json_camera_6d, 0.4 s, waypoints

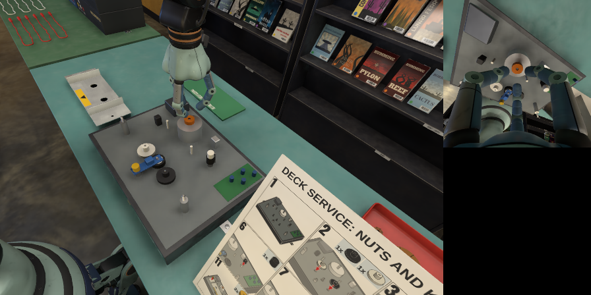R -76 -98 548, -6 66 75, 66 59 -46, 32, tips 0 -24 146, 21 12 146, -21 12 146. Base. Camera 1295, 6 -66 -75
{"arm": {"position": [-0.076, -0.098, 0.548], "rotation": [0.748, -0.468, 0.471, 0.661, 0.593, -0.460], "gripper": 0.032, "thumb": [0.000, -0.024, 0.146], "index": [0.021, 0.012, 0.146], "middle": [-0.021, 0.012, 0.146]}, "base": [0.000, 0.000, 0.000]}

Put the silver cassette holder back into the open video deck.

{"arm": {"position": [-0.096, -0.116, 0.545], "rotation": [0.511, -0.627, 0.588, 0.857, 0.423, -0.294], "gripper": 0.034, "thumb": [0.000, -0.025, 0.147], "index": [0.021, 0.012, 0.147], "middle": [-0.022, 0.013, 0.147]}, "base": [0.000, 0.000, 0.000]}
